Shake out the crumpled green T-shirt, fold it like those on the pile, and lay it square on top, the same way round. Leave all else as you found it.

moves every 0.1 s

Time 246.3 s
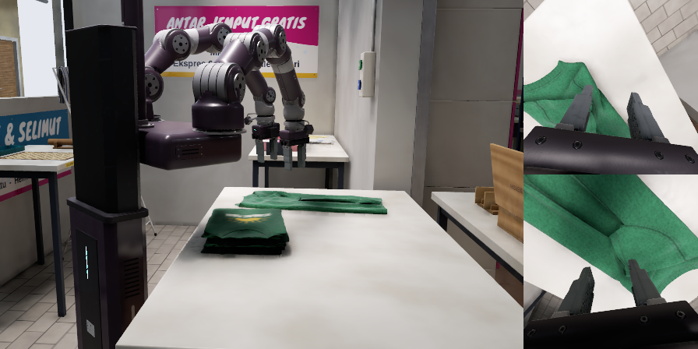C511 R531572661505600504423507437049e506471609 L507572690505600505577493563050e464466655

B504505490
B509510478
B515515466
R500500502 B520519456
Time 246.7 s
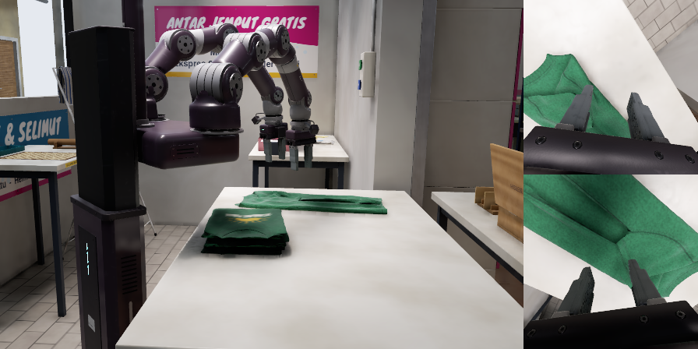C511 R538572660505600504418507443049e508472610 L516572690506600505582492557050e470466658

B524523446
B527526438
B531529429
B534531424
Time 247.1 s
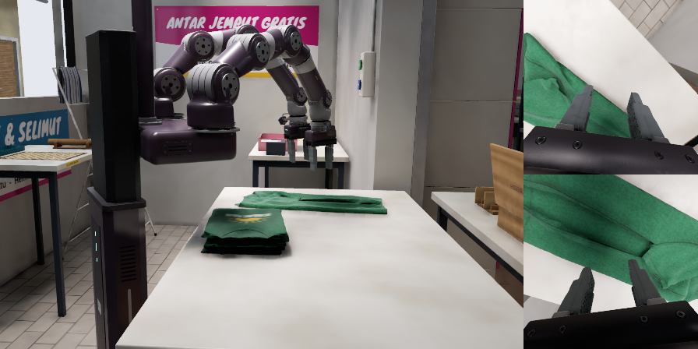C511 R555572655506600503409507459049e516472611 L540572689507600504591492541050e487466665

B535533421
B536534420
B537534419
B536532421
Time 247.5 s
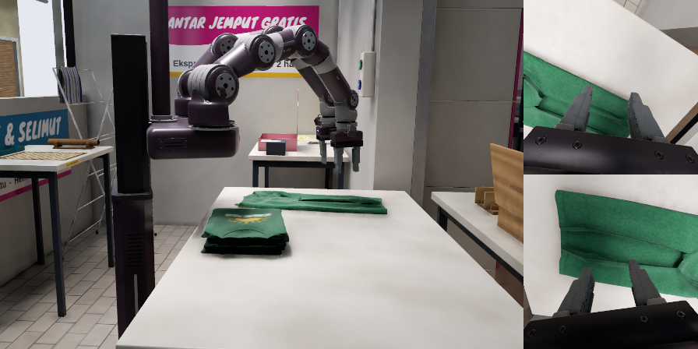C511 R575572645506600501402506481049e527472611 L568572682507600502598493519050e511466671

B533531425
B531529429
B528527436
B524523446
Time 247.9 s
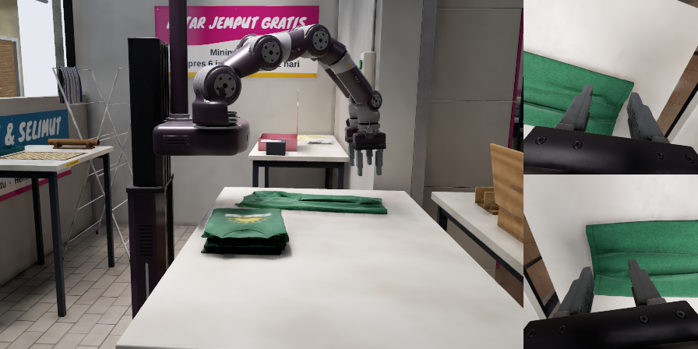C511 R590572632506600500400506501049e536471609 L590572670507600501600493499050e532466670

B520519456
B515515466
B509510477
B504504489
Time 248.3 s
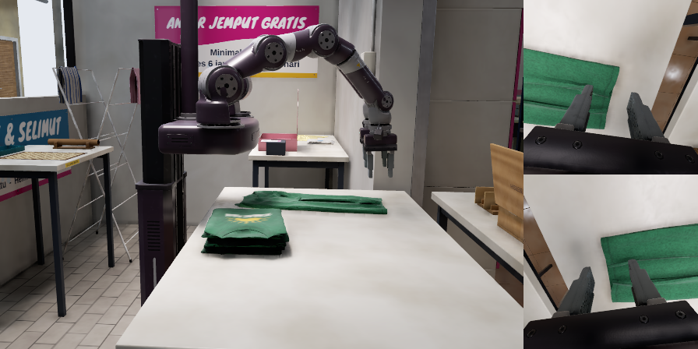C511 R596572626506600499401506510049e540471607 L599572663507600500599493490050e543465669

hold
hold
hold
hold
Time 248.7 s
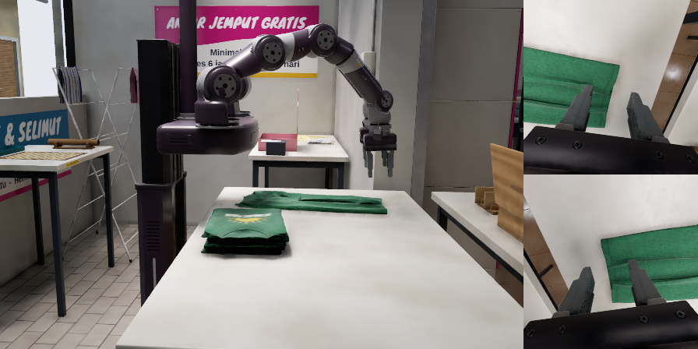C511 R595572625507600499401507510049e540471607 L598572663508600500599492490050e544466668

R501504500500500501500 L501505500500500501500
R501509499 L501510499500500502500
R501516499500500502500 L501517499500500503500
R502521499500499503500 L502521499500501503500
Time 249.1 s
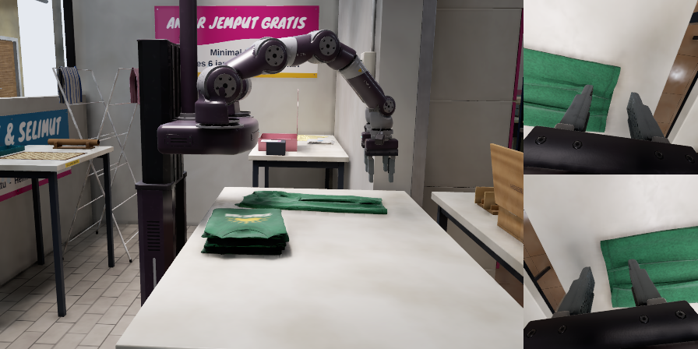C511 R596577625504600499401504510049e542475607 L599577663504600500599496490050e546470668

R503523499501499503500 L503524499501501504500
R503523499501500503500 L503524499501500504500
R502523499500500503500 L503524499500500504500
R503522499500499502500 L502524499500500504500
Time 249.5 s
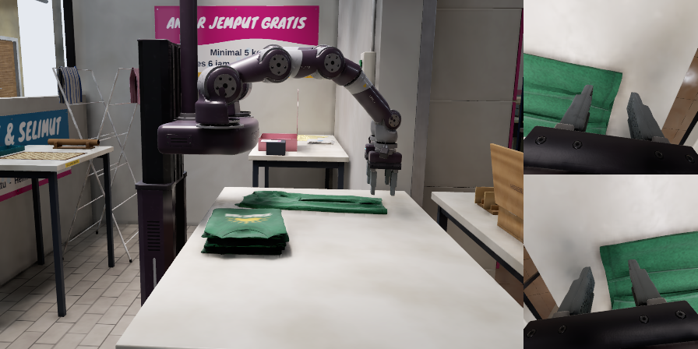C511 R598587625499600499400499509049e546487607 L601588662497600500599503489050e551481668

R503522499501499502500 L502524499500501504500
R503522499501500503500 L502523499500501504500
R502518499 L503518499500500502500
R501512499500500501500 L502513500500500501500
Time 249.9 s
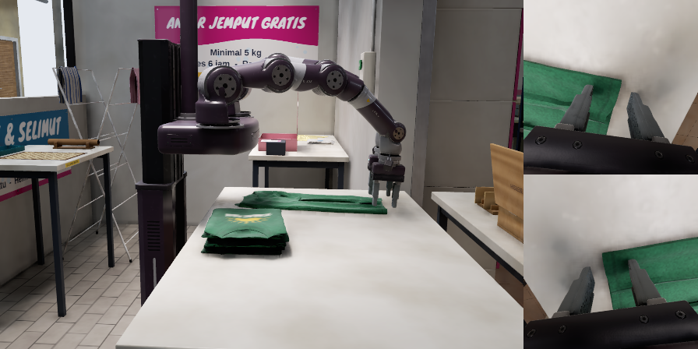C511 R600596625495600500401495509049e548498607 L603597662492600501599508488050e554493667

R499506499 L500506500500500501500
hold
hold
hold
L499500499
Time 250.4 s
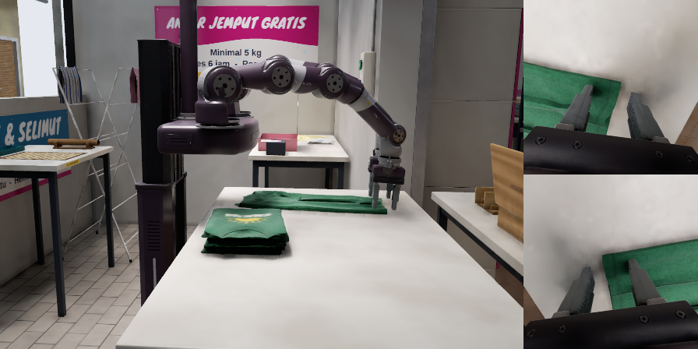C511 R600597625495600500401495509049e548500607 L603598662491600501599509488050e555495667

R499501500 L499501499
R499502500 L499502500
R499502499 L499502500
R498502499 L498502500
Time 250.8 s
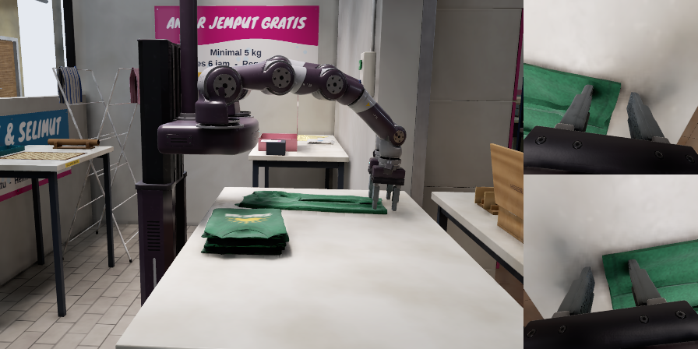C511 R600598625495600500401495509049e548501607 L603599662491600501599509488050e555496667

R498503499 L498502499
R498503500 L498502499
R499502500 L499502500
R499502499 L499502500
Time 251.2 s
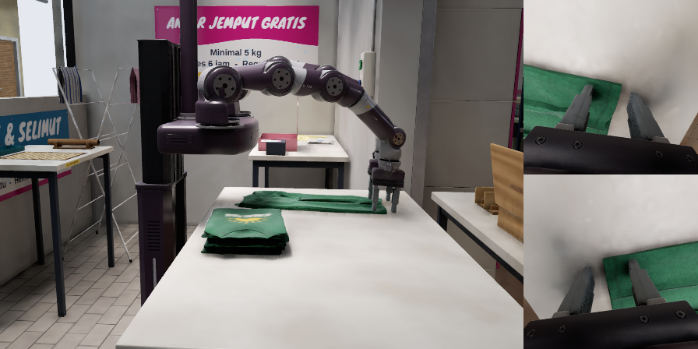C511 R599599625495600500401495509049e548503607 L602600662491600501599509488050e555497667

R499502499 L499502500
R498502499 L498502499
R498502500 L498502499
R498503500 L499503500
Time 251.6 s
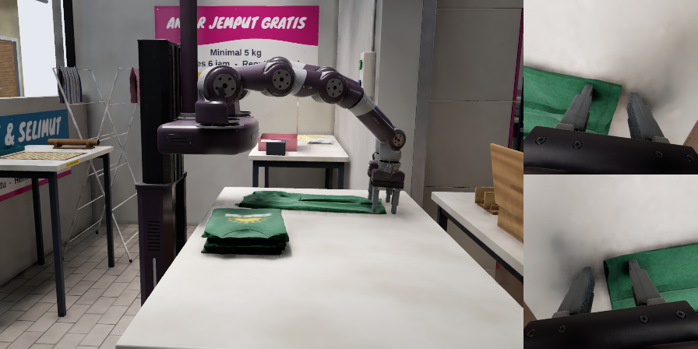C511 R599600625495600500401495509049e548504607 L602602662491600501599509488050e555498667

L499503500
L499502500
L499503500
hold
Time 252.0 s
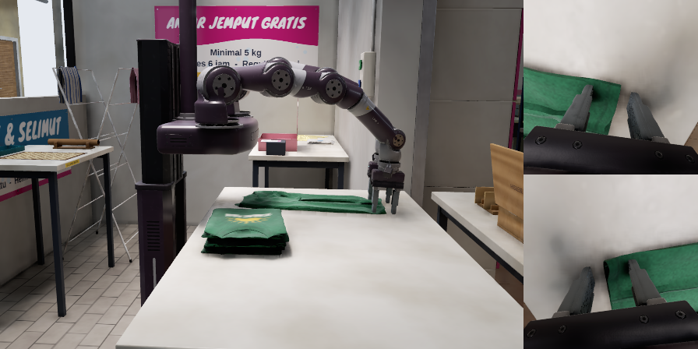C511 R599601625495600500401495509049e548504607 L602602662491600501599509488050e555499667

L499502500
hold
R499503499
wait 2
R499502500 L499501500
hold
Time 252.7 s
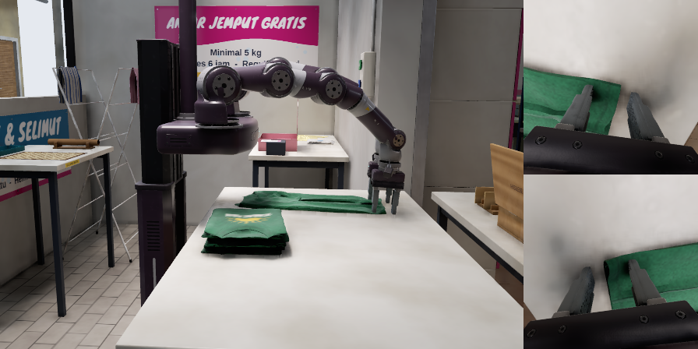C511 R599601625494600500401494509050e548505607 L602602662491600501599509488050e555499667

R498502500500500500496 L498502500500500500496
R497502500 L497502500
R496502500500500499491 L496502500500500500495
R496502499 L495502500
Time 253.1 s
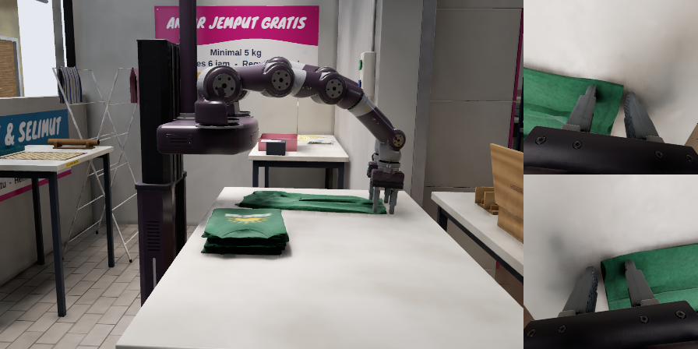C511 R599601625494600500401494509040e548504607 L602603662492600501599508488041e555498667

R496502499500500500495 L496501500500500500495
R496502500 L495502500
R496503500500500500494 L496502500501500500494
R495502500 L495502500
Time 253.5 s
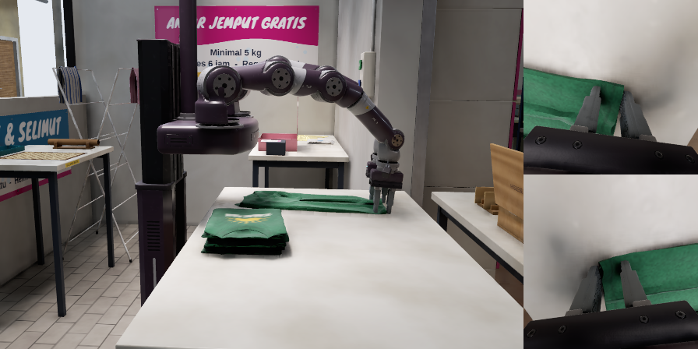C511 R598601625494600500401494509030e548503607 L601602662492600501599508488030e555497667

R496502499500500499496 L496502500500500500496
R495502499 L495502501
R495503499500500500495 L495502501500500500495
L495502500
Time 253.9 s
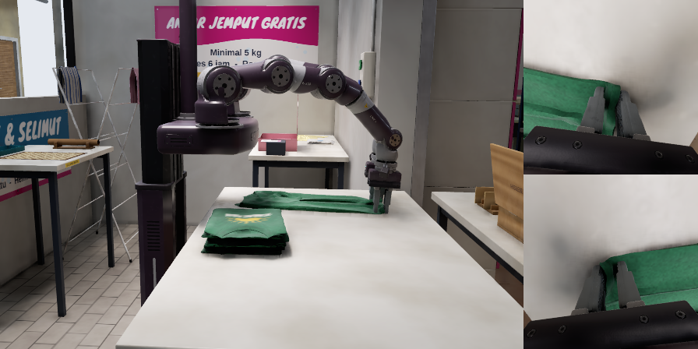C511 R597600625495600501401495509021e548501607 L600602662492600501599508488021e555496667

R496502500500500500495 L496502500500500500495
R495502500 L495502500
R495503499499500500496 L496503500500500500496
R495503499 L495502500
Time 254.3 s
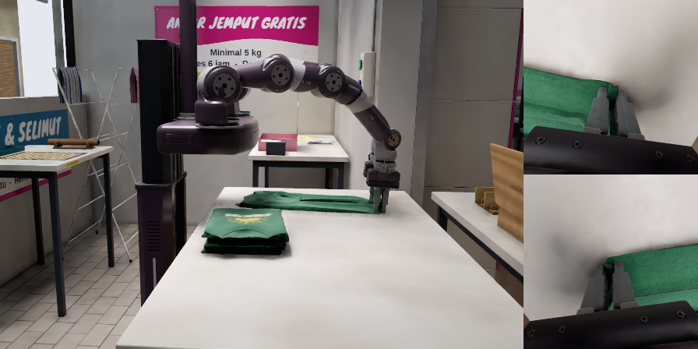C511 R596600625495600500400495509012e547500608 L599602662492600501599508488012e554495667

R495503499500500500494 L495502501500500501494
R494502499500500501494 L494502501500500501494
R494502499 L494502500
hold
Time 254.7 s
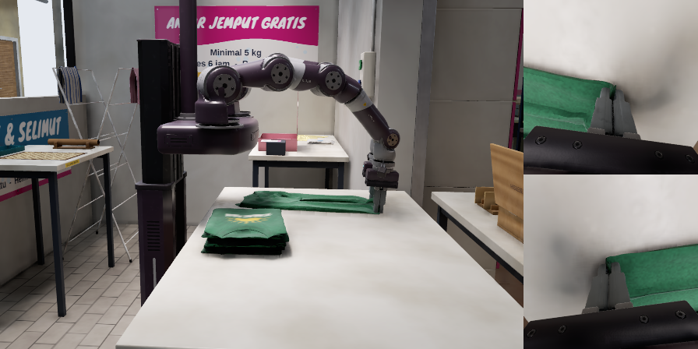C511 R595600625495600500401495509005e547499608 L598602663491600501599509488006e554494668

R497503500
hold
R497502499
hold
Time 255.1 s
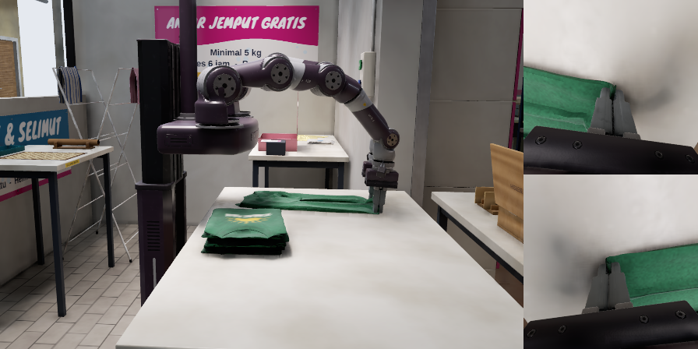C511 R595600625495600500401495509005e547499608 L597602663491600501599509488006e554494667

hold
hold
R497498500 L497498500
R496492500 L496492501
R495485500500499500500 L495485501501500500490
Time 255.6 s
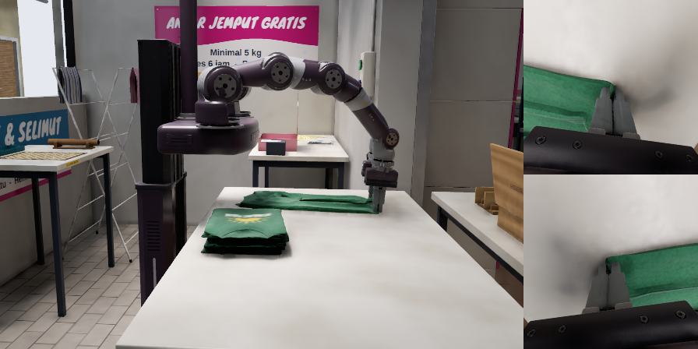C511 R594600625494600500401494509004e547497608 L597602663491600501599509488006e554493668

R494479500 L495478500
R494476501500500499500 L494476500500500499500
R494476501500501499500 L494476500500500498500
R493477500500502499500 L493477501500501498500
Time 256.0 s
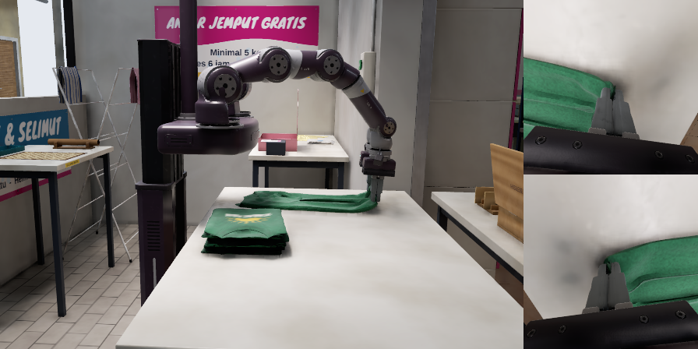C511 R592590626496600500400496509004e545487608 L595592663493600501599507488005e551483668

R492478500500502499500 L492477501500501498500
R491478501500502499500 L491477501500500498500
R490477501500501499500 L490477501500500498500
R489477501500501499500 L490478501500501497500
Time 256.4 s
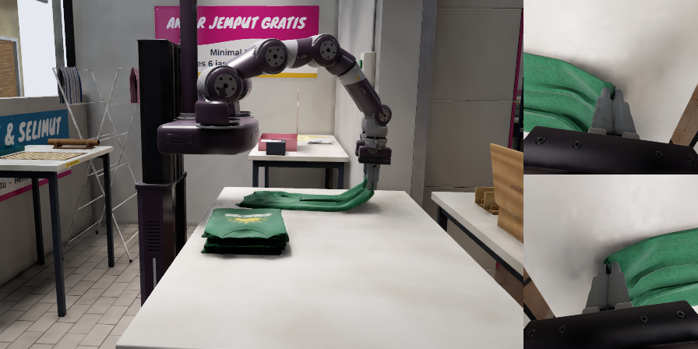C511 R589581626498600501401498511004e542477608 L592583664497600501599504488005e547473668

R489478501499502498500 L489479501500501497500
R489480501 L488480501
R488481501 L488480501500500499500
R486482501 L487482501
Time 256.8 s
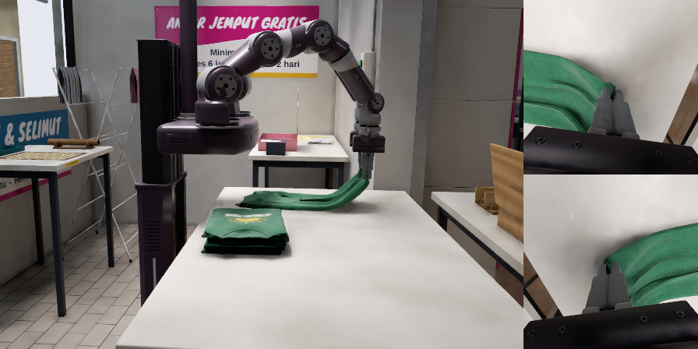C511 R584573627500600500401500513004e537468608 L588574664500600501599500487005e542464669

R485482501 L485483502
R483483501 L483483502
R482483502 L482483502
R481484502500500500500 L482484502
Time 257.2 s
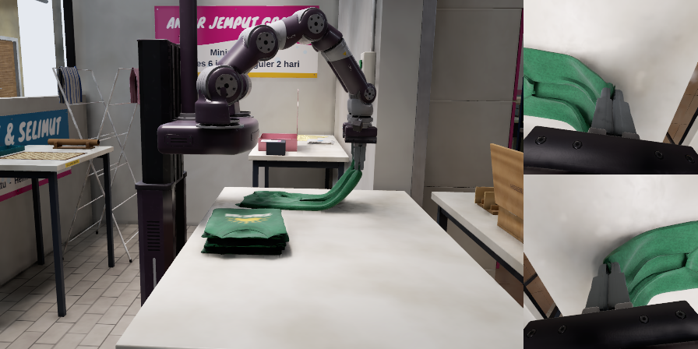C511 R579566628500600500401500513004e532460608 L582568665500600501599500487005e536456669

R481485501 L483485502
R485487500 L486487501
R489490500 L490490500
R494495500 L495495500
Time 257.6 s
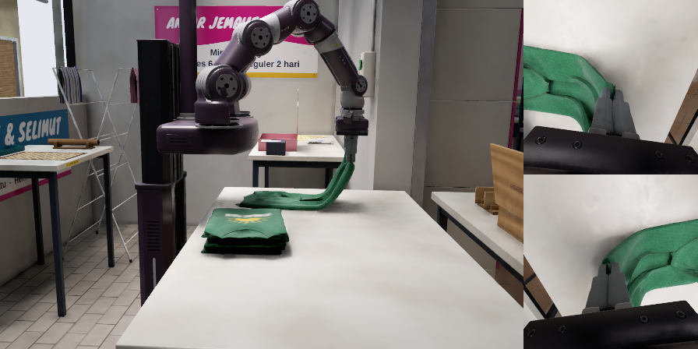C511 R572560628500600500401500513004e527454608 L575562666500600501599500487005e531451670

R498498500 L498498500
hold
hold
B499500500
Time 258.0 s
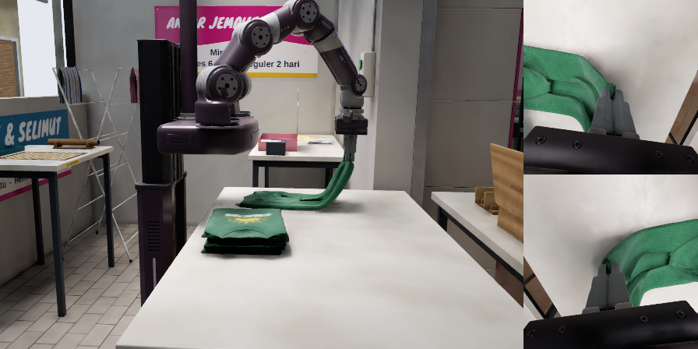C511 R571560628500600500401500513004e527454608 L575562666500600501599500487005e530450670

B492501500
B480502500
B465503499
B453504499
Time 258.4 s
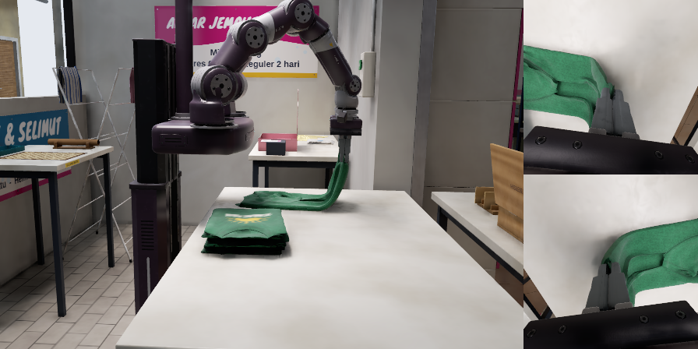C511 R565561629499600500401499513004e519453609 L569562667499600501599501487005e522450671

B444505500
B439505500
B438505500
B443505499
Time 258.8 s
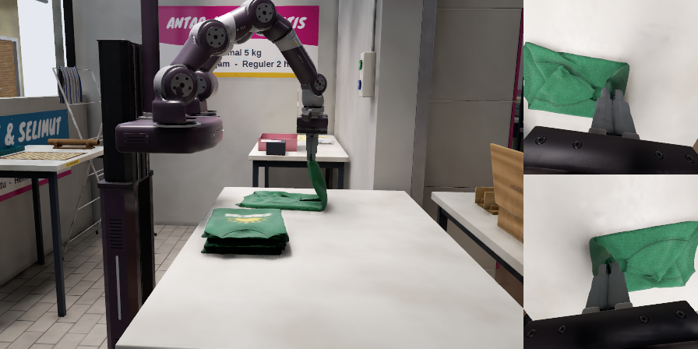C511 R539560633500600500401500513004e495453612 L542562671500600501599500487005e498450675

B450504500
B462503500
B476502500
hold
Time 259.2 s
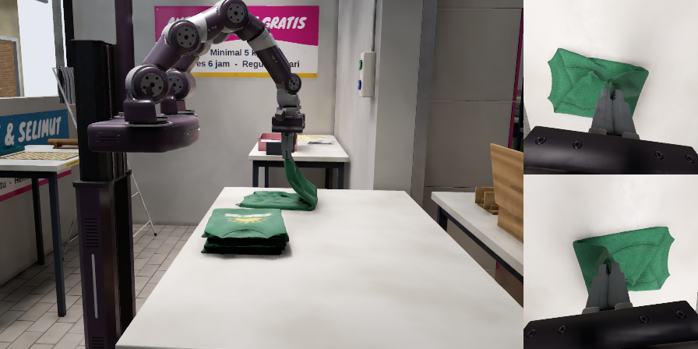C511 R522560635500600500401500513004e478454614 L525561673500600501599500486005e482450677

hold
R503501499
hold
hold
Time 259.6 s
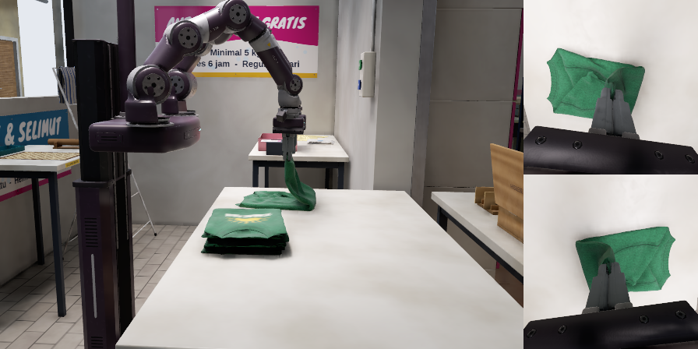C511 R523560635499600500401499513004e478454614 L527562673499600501599501486005e482451677

hold
hold
hold
hold
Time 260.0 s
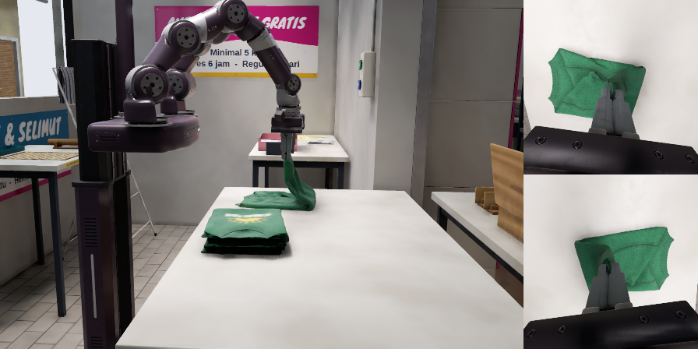C511 R522560635500600500401500513004e478454614 L526562673500600501599500486005e482450677

hold
hold
L498499500
R495501500 L496501500
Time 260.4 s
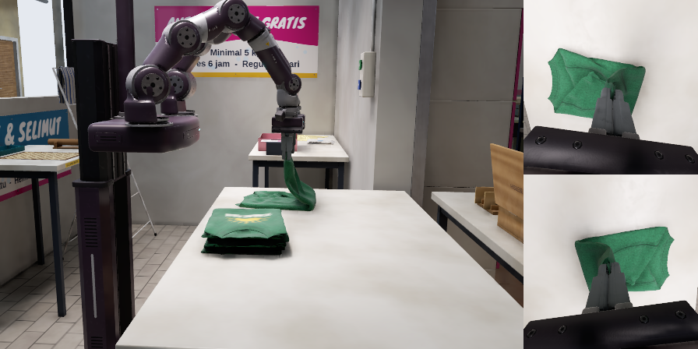C511 R522560635500600500401500513004e478453614 L526562673500600501599500486005e481450677

R492504501 L493504501
R488507502 L488506502
R484508503500501500500 L484508503
R482509503 L483509503500501500500
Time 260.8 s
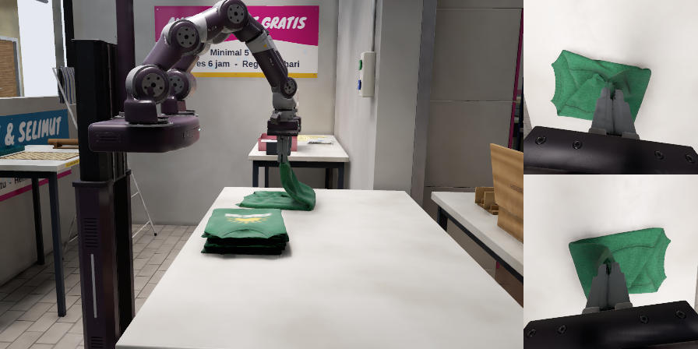C511 R518563636500600500401500514004e477453616 L522565674500600501599500486005e481450677

R482509503 L483509503
R482509503 L484509503
R482509503500501500500 L484510503
R483510503 L484510502500501499500
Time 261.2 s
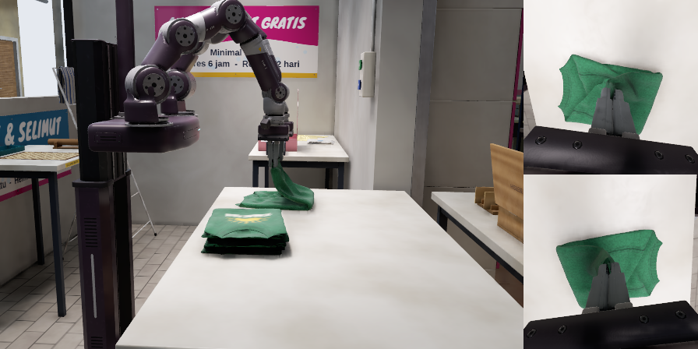C511 R512566638500600500401500514004e475454618 L516568675500600501599501486005e480451678

R483511502 L485510502
R484511502 L485511502
R485511502 L486512502499500500500
R486512502 L487512502
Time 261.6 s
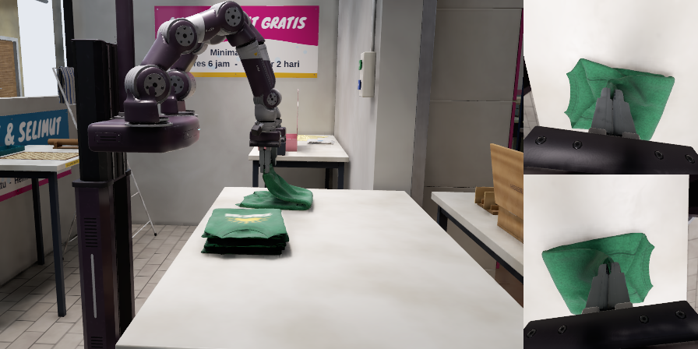C511 R505572639500600500401500515004e474455620 L510573676500600500599500485005e480452678

R487513502 L487513502
R487515501 L487515501
R487515500 L488515501
R487515501 L488515501
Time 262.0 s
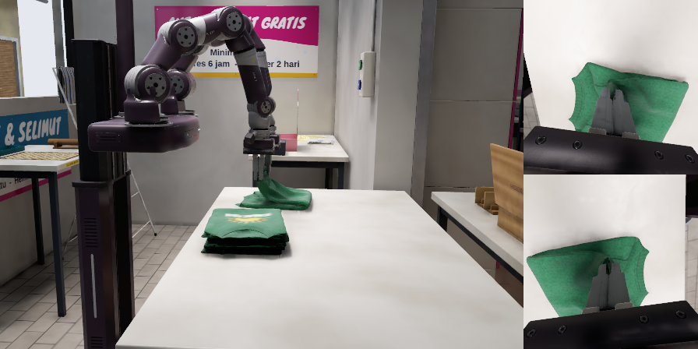C511 R499579640500600500401500515004e474459623 L504580677500600500599500485005e482456679

R487514501 L489514501
R490511501 L490511501
R492508500 L493508501
R495504500 L495504500
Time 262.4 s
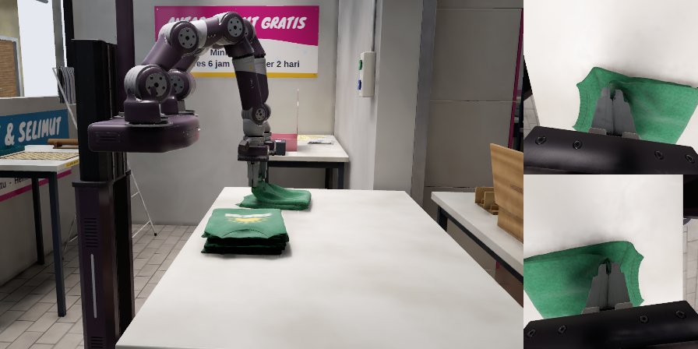C511 R496583640500600500401500515004e475462626 L501585678500600500599500485005e484460679

hold
hold
hold
hold
R499502499500500499500 L499501500
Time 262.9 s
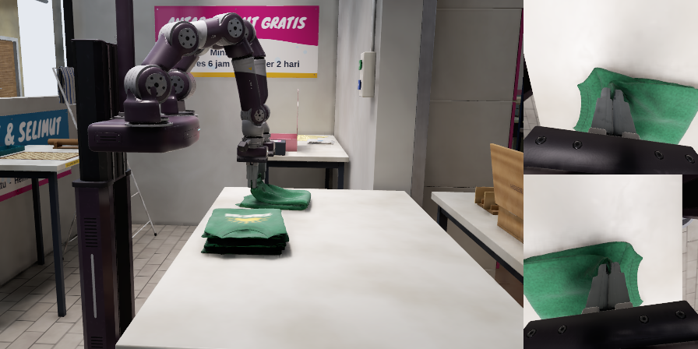C511 R495584641500600500401500515004e475462626 L500586678500600500599500485005e484460679

R498504499 L498504500500501499500
R496507500500500498500 L497507500500502498500
R496509500500499497500e501503503 L496509500500503497500e499509500
R495511499500499497500 L495510499500503497500
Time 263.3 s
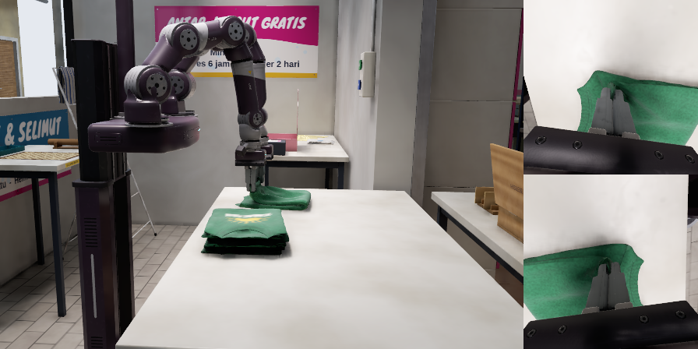C511 R494588641503600500401503514004e475464628 L499590678503600500598497482005e485463679

R495511499499499497500 L495510499500502497500
R496511500499499497500 L495511499499502498500
R495510500500499498500 L495511500499502498500
R496508500500499498500 L496508500499502498500
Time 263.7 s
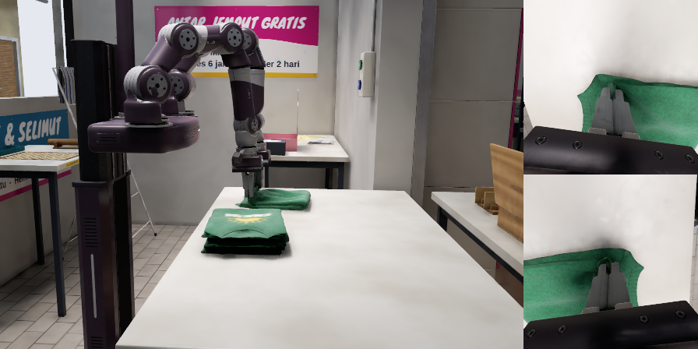C511 R492593641506600499401506513004e474468629 L498594678505600499598494479005e486467679

R496506499 L497505500500502498500
L498502499e461510502
R498500499 Le462508502
Le463507502
Le463507502
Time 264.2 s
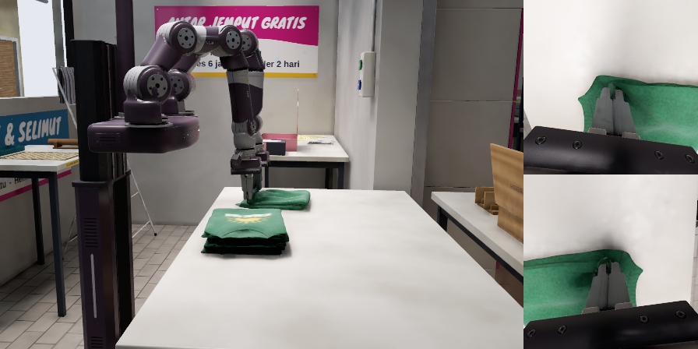C511 R492594641507600499401507512004e473470629 L497595678507600499597493478005e486468679

hold
hold
R496499500500500499515 L495499500500500500515
R492499500500500499530 L492499501500500500530
R490499500 L490499502
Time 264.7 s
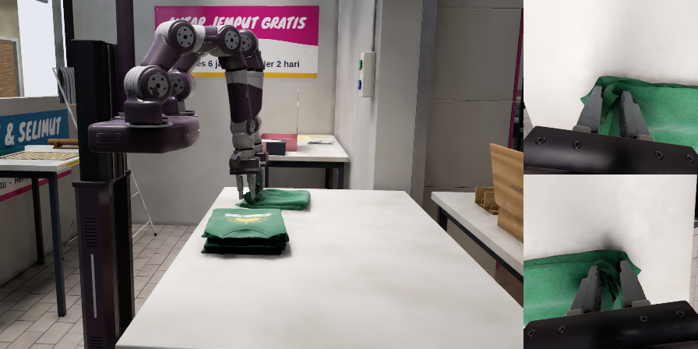C511 R490594641508600499401508512034e471470629 L496596678507600499597493478035e486468679

R490499500500500500515 L491499502500500500514
R490500500 L491500501
R491500500500500500514 L491500501500500500515
R491500500 L490499501
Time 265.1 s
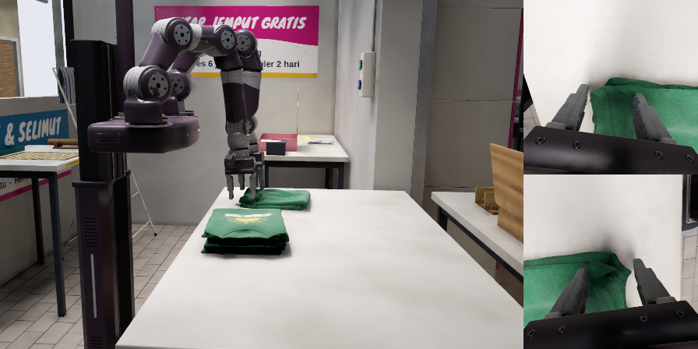C511 R487594641508600499401508512063e468470629 L492596679507600499597493478064e485468680

R491499500 L491499501
R493499500 L494499500
hold
R499500499
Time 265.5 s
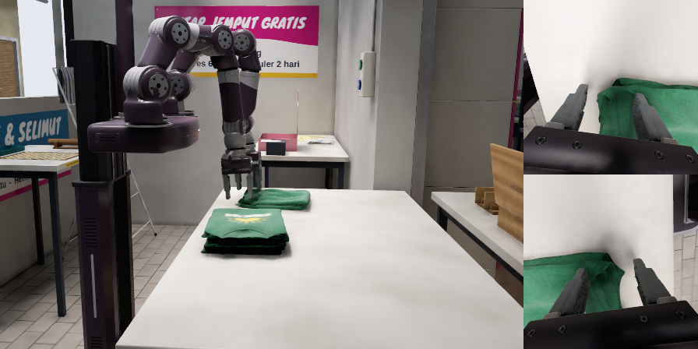C511 R484594642508600499401508512063e466470630 L490595680507600499597493478064e485468680

hold
hold
L499499500
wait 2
L499500499
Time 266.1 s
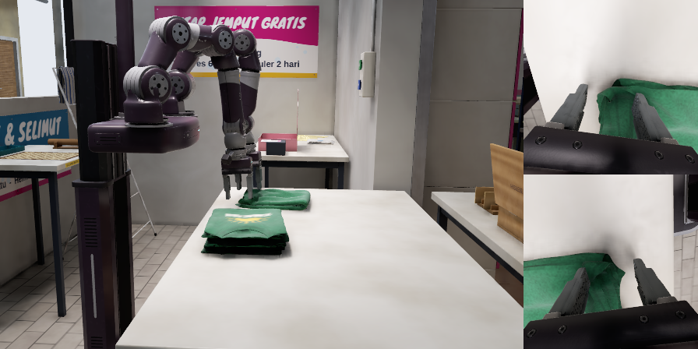C511 R484594642508600499401508512063e466470630 L490595680507600499597493478064e485468680

R499503499 L499503499
R499506499 L500506499
R500508500 L500507499
R500508500 L500507500
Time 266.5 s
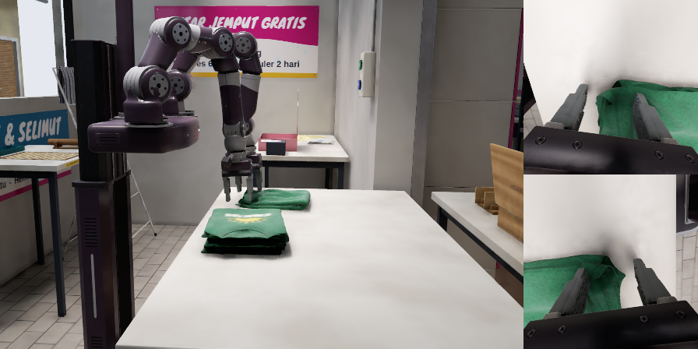C511 R485596642508600499401508512063e467472630 L490598679507600499597493478064e486470680

R500508499 L499507500
R500507499 L500507499
R499505500 L500505499
R499503500 L499503499
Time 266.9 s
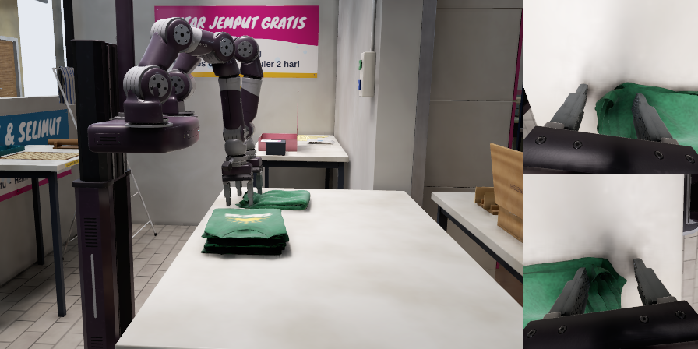C511 R485599642508600499401508512063e467475630 L490601680506600499597493478064e487473680

R500502499
hold
hold
R499501500
L499502500
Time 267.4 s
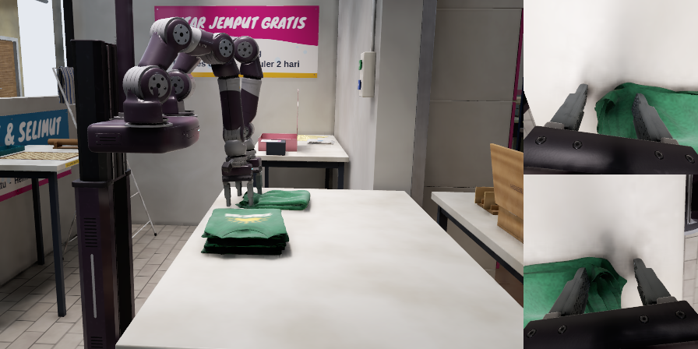C511 R485600642508600499401508512063e467476630 L490601680507600499597493478064e487474680

R499502499
L499501499
hold
hold
R499502499
L499502500
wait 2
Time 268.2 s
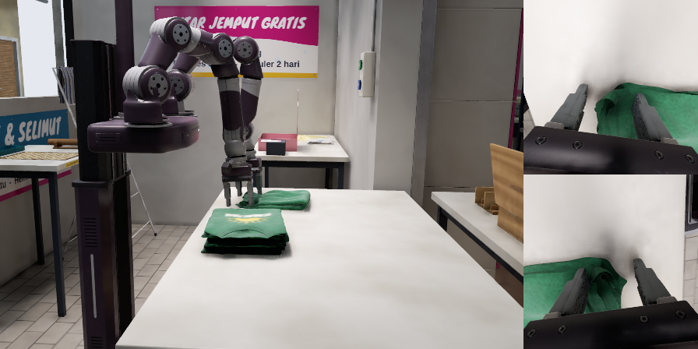C511 R485600642508600499401509512063e467476630 L490601680508600498597492478064e487474680

hold
R499503499
R499503499501500501495 L499501499500500501495
R500502499 L500501499
R501502498500500501495 L500502499500500501495
